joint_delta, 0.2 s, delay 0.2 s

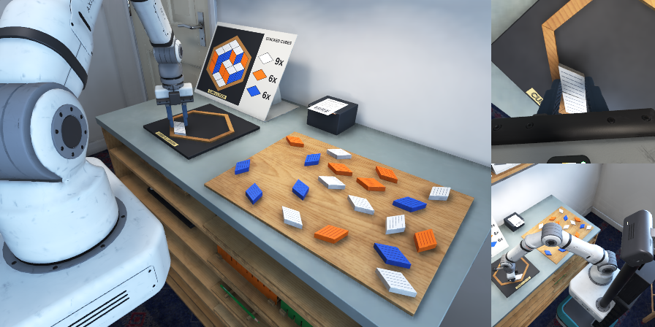R joints -44 50 93 0 37 -16, 483 403 34, 0 0 -100, 87 -50 0, 33. Torso joints 530. Base. Camera 36 -431 466, 55 63 -54, 74 -67 -2

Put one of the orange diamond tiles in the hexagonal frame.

R500501499500500500515 B500500500
